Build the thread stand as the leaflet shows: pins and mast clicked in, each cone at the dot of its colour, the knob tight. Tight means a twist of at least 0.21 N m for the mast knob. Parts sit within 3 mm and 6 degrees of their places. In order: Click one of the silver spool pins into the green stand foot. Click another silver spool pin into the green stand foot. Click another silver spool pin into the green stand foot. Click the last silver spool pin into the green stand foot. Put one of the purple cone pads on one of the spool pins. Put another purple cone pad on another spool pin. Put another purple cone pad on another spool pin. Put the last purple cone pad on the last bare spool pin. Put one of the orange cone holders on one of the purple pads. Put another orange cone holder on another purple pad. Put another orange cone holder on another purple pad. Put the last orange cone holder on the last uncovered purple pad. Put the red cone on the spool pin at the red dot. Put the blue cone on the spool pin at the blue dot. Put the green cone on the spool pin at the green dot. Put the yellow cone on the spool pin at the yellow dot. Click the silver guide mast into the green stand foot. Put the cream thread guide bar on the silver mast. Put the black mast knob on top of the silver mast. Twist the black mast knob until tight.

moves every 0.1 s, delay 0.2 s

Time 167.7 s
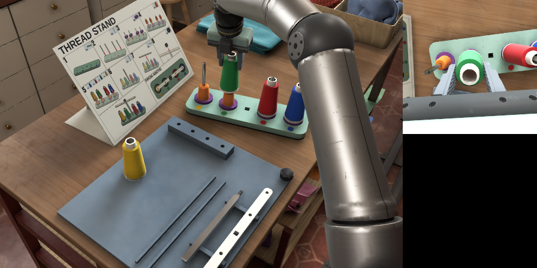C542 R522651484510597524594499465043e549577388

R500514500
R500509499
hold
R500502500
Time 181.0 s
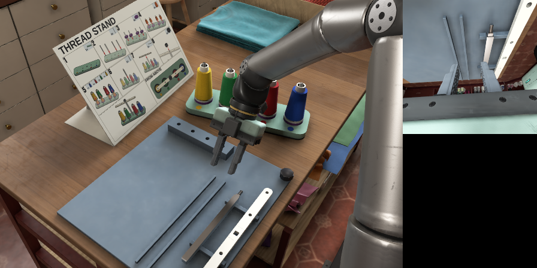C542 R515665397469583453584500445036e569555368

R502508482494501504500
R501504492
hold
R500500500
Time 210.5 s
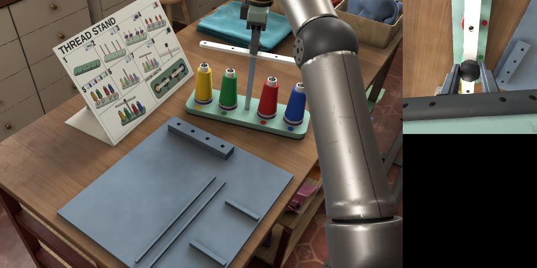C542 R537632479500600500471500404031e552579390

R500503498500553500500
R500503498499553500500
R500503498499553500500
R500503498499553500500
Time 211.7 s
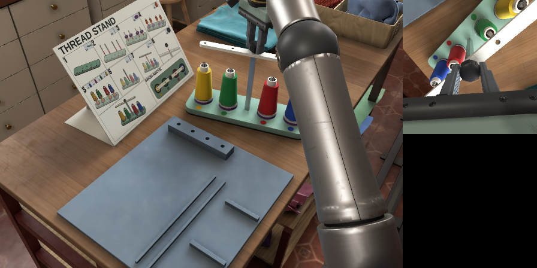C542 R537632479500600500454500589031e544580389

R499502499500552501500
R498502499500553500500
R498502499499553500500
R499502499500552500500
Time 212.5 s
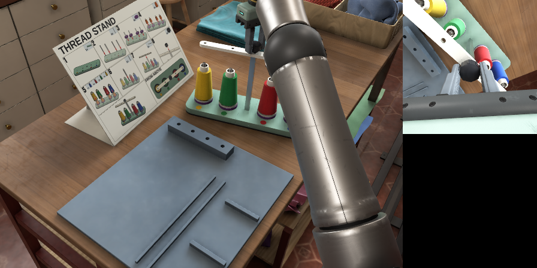C542 R537632479500600500589500545031e540582389

R499502499500511500500
hold
hold
R499502500499500500515
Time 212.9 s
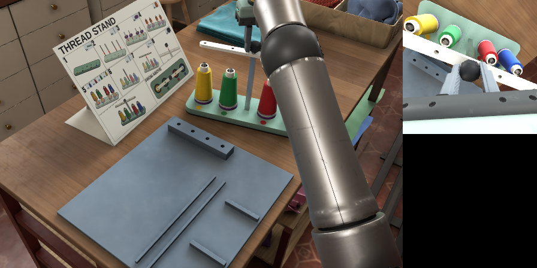C542 R537632479500600501599500517031e539582389

R499502500499500500511
hold
hold
R500500500500498500500
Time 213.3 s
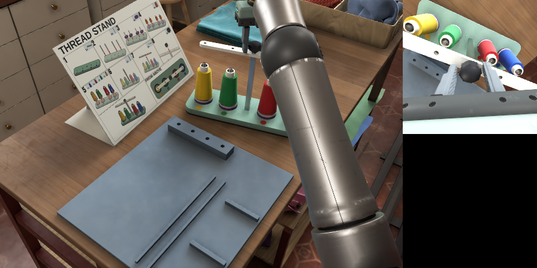C542 R537633479500600500599500517042e539583389

R500500500500488500500
R500500500500475500500
R500500500500462500500
R500500500500454500500
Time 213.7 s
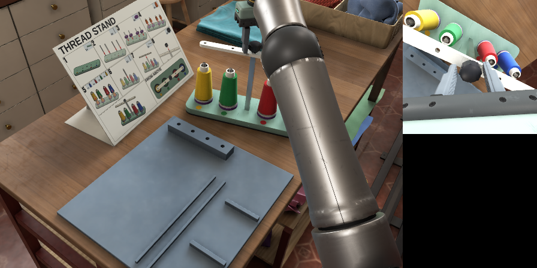C542 R537633479500600500596500529042e539583389

R500500500500451501500
R500500500500450501500
R501500500500449500500
R500500500500450500500
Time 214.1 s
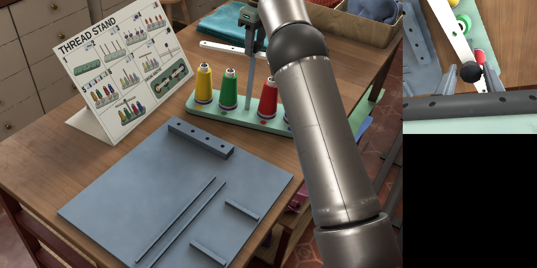C542 R537633479500600500555500584042e541582389

R500500500500450500500
R500500500500450500500
R500500500500450500500
R501500500500449500500
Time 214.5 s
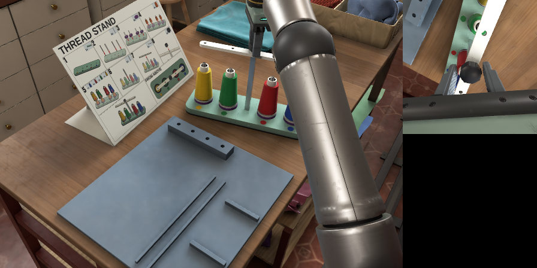C542 R537633479500600500481500598042e543581389

R500500499500449501500
R500500500500450501500
R500500500500450500500
R500500500500449500500
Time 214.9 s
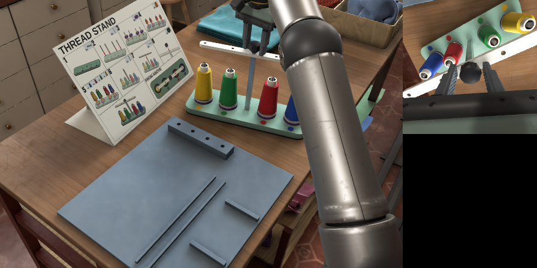C542 R537633479500600500418500557042e546580389

R500500500500450500500
R500500500500450500500
R499500500500449500500
R501500500500450500500
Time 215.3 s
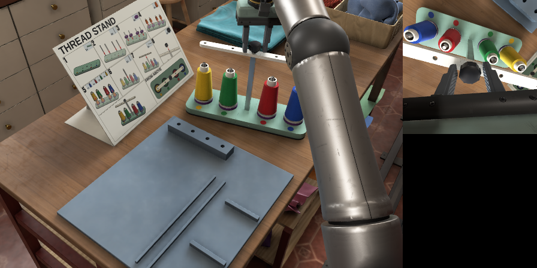C542 R537633479500600500401500485042e548579389

R501500500500450500500
R500500500500450500500
R500500500500450500500
R500500500500449500500
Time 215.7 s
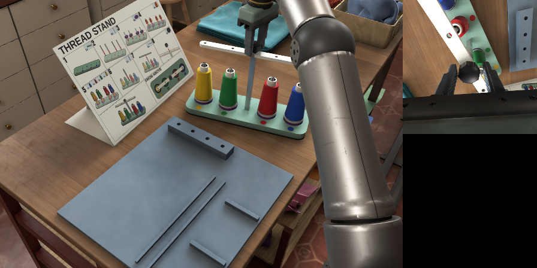C542 R537633479500600500440500420042e551579390

R500500500500450500500
R500500500500450500500
R500500500500449501500
R500500500500452501500
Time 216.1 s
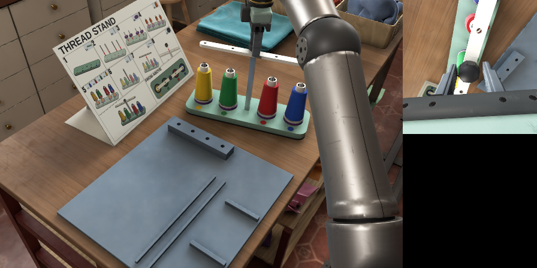C542 R537633479500600500512500401042e553579390

R500500500500465500500
R500500500500479500500
R500500500500490500500
hold
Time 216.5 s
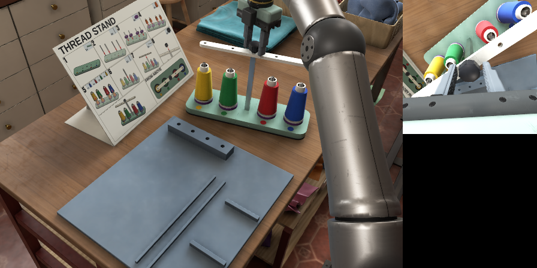C542 R537633479500600500567500426042e555580391

hold
R500500500500500500482
hold
hold
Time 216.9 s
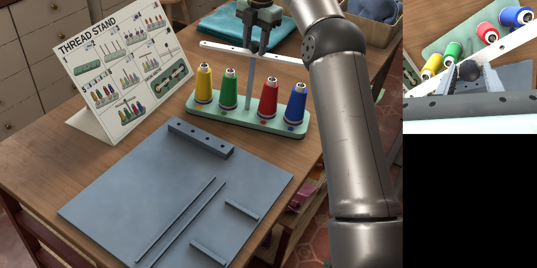C542 R537633479500600500571500430042e555580391

hold
R501500500501502500500
R501500500500513500490
R500500500500526500500
R500500500500538500500
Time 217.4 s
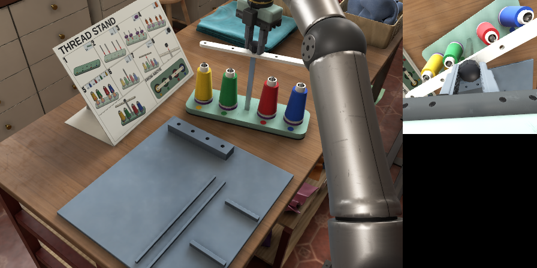C542 R537633479500600500569500427031e555579391

R500500500500546500500
R501500499500550500500
R501500499500550500500
R501500499500550500500
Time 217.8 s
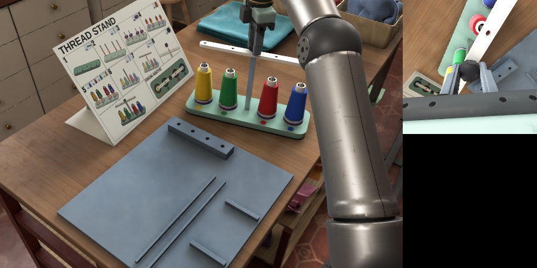C542 R536633479500600500515500401031e554580390

R501500499500551500500
R501500499500551500500
R501500498500550499500
R501500498499550499500
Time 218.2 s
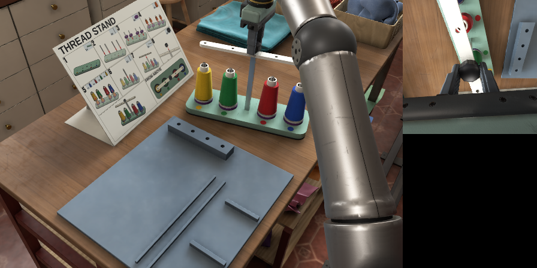C542 R537633479499600500442500418031e551579390

R501500498499551500500
R500500498499551500500
R500500497499550499500
R500500497499550500500
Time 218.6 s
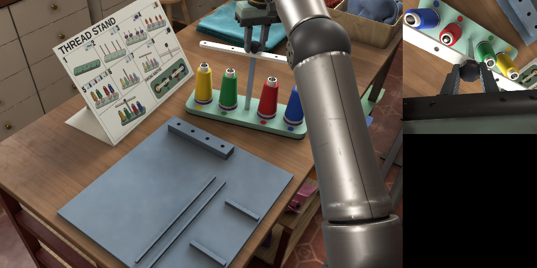C542 R537633479499600500402500482031e549579390

R499500498499551500500
R499500498499551500500
R499500498499550500500
R499500498499550500500
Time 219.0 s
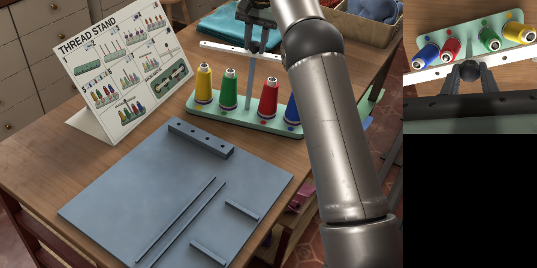C542 R537633479500600500417500555031e546580389

R498500498499550500500
R498500498499550500500
R498500498499550500500
R498500499499550500500
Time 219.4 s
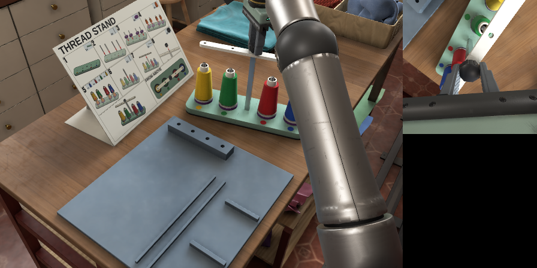C542 R537633479500600500478499598031e544580389

R498500499499550500500
R498500499499550500500
R498500499499550500500
R498500499500550500500
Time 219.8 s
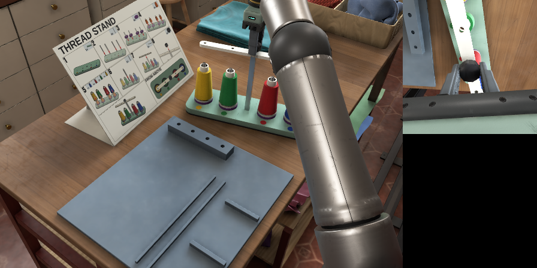C542 R537633479500600500552500585031e541581389

R498500500500548500500
R499500500500536501500
R499500500500522501500
R499499500500510500500
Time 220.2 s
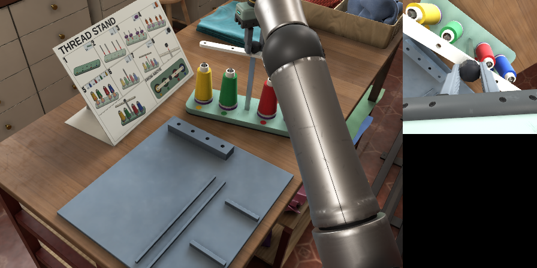C542 R537633479500600500595500530031e539582389

hold
hold
R499499500500500501515
R499499500500500501511
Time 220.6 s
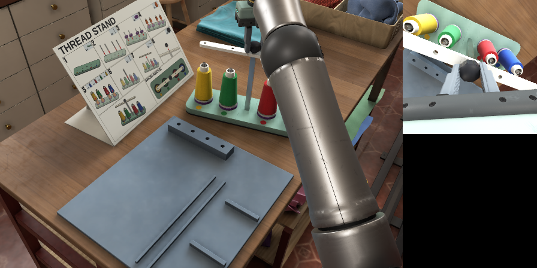C542 R537633479500600500599500517031e539582389

R500500500
hold
R500501500500498500500
R500500500500488500500
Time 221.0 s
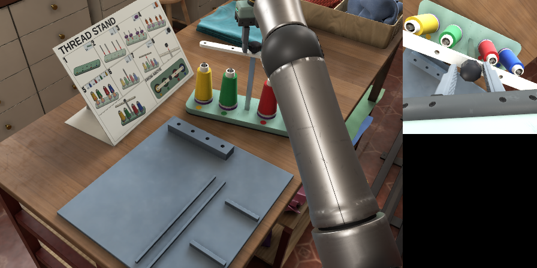C542 R537633479500600500599500517042e539582389

R500500500500475500500
R501500500500462500500
R501500500500454500500
R500500500500451500500
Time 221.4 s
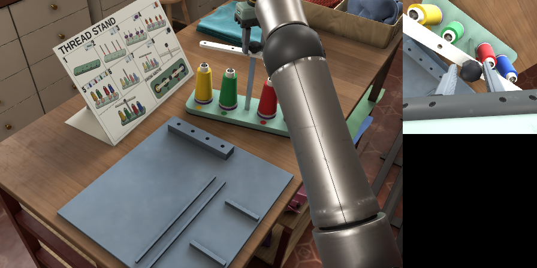C542 R537633479500600500591500542042e539582389

R500500500500450500500
R500500500500450500500
R500500500500450500500
R500500500500449500500
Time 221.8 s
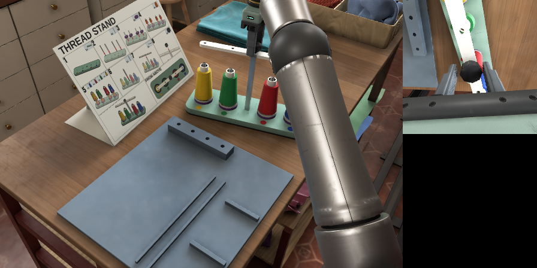C542 R537633479500600500538500593042e542581389

R500500500500449500500
R500500500500450500500
R500500500500450500500
R500500500500450500500
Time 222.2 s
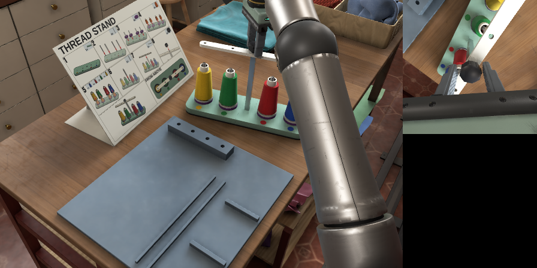C542 R537633479500600500462500593042e544580389

R500500500500450500500
R500500500500449500500
R500500500500450500500
R501500500500450500500
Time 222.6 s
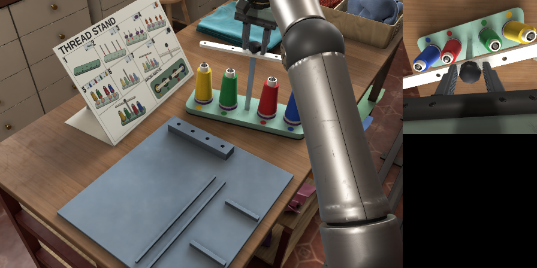C542 R537633479500600500409500541042e546579389

R500500500500449500500
R500500500500450500500
R500500500500450500500
R500500500500450500500
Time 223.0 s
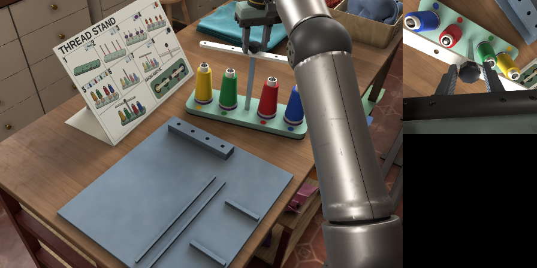C542 R537633479500600500406500466042e549579389

R500499500500450500500
R500499500500450500500
R500500500500450500500
R500501500500449500500
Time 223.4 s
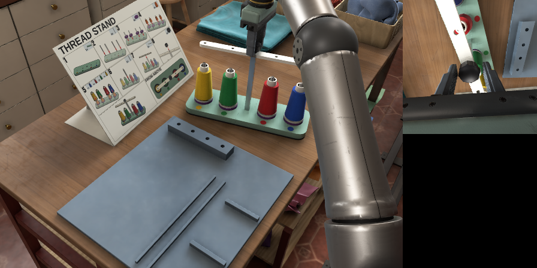C542 R537633479500600500456500410042e552579390

R500500500500449500500
R500500500500450500500
R500500500500453500500
R499500500500464500500
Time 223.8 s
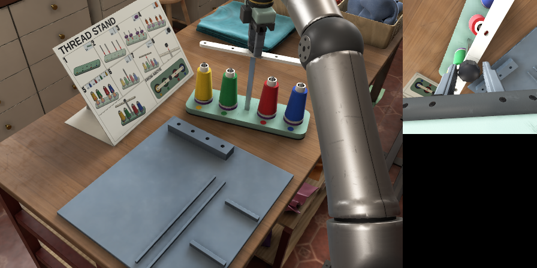C542 R537633479500600500531500405042e554579390

R500500500500478500500
R501501500500490500500
hold
hold
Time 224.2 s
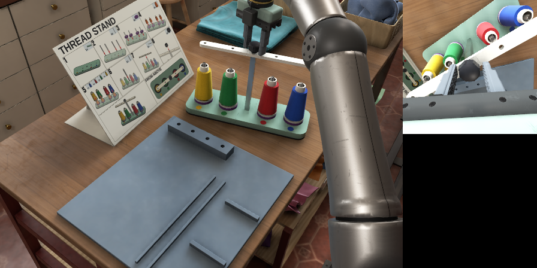C542 R537633479500600500570500429042e556579391

R499499500500500500482
hold
hold
hold
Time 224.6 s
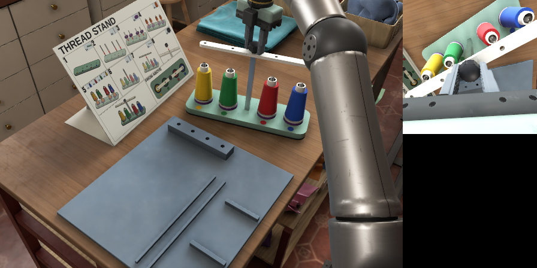C542 R537633479500600500571500430031e556580391

R500500500500502500500
R500500500500513500490
R500500500500526500500
R500500499500538500500
R500500499500546500500
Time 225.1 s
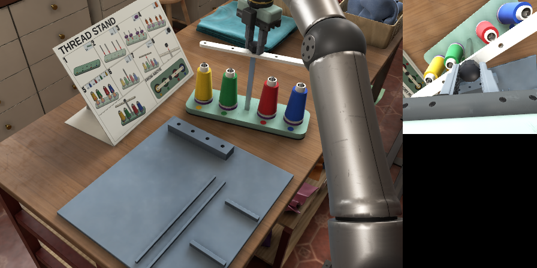C542 R537633479500600500561500421031e555580391

R500500499500549500500
R500500499500550500500
R501500499500550500500
R500500499500551500500
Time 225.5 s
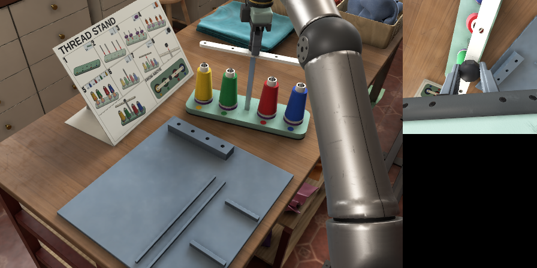C542 R537633479500600500496500400031e553579390

R500500499500551500500
R500500499499550500500
R500500498499550500500
R500500498500551500500
